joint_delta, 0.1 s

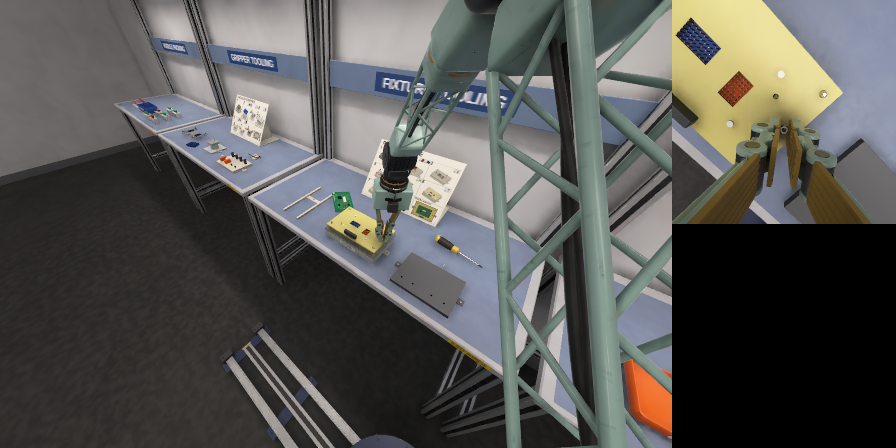R joints -28 40 106 0 34 5, 697 348 947, 0 0 -100, 39 -92 0, 9. Torso joints 155. Camera 55 246 1590, 66 32 -68, 43 -90 0

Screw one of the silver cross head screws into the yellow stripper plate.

R499500500500500711491
